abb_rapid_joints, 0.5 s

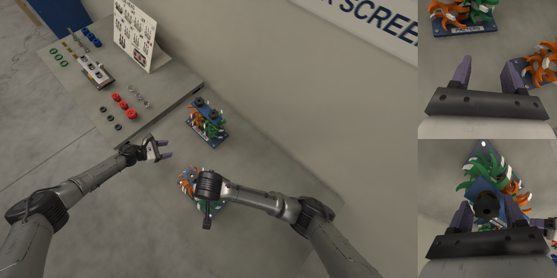R joints 28 16 -70 115 33 -107 70, 303 1 226, 0 0 -100, -14 99 0, 58. L joints 35 39 -74 66 -29 33 -113, 520 198 124, 34 -82 -45, -92 -38 1, 55. Torso joints 591. Base. Head 0 66. Camera 219 0 917, 41 0 -91, 0 -100 0
T_ROB_R: MoveAbsJ [27.8,15.7,-70.2,114.6,32.8,-107.0,70.5], vmax, fine, tool0;
T_ROB_R: g_MoveTo 58.0;
T_ROB_L: MoveAbsJ [35.3,39.3,-74.1,65.5,-28.7,32.9,-112.6], vmax, fine, tool0;
T_ROB_L: g_MoveTo 55.2;
Set_torso [591.4];
Set_base [0.0,0.0,0.0];
Set_head [0.1,66.0];

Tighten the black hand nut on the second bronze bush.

T_ROB_R: MoveAbsJ [41.5,18.6,-84.7,114.4,43.7,-97.7,22.1], vmax, fine, tool0;
T_ROB_L: MoveAbsJ [35.3,39.3,-74.1,65.4,-28.7,32.9,-112.6], vmax, fine, tool0;
Set_head [0.2,66.0];
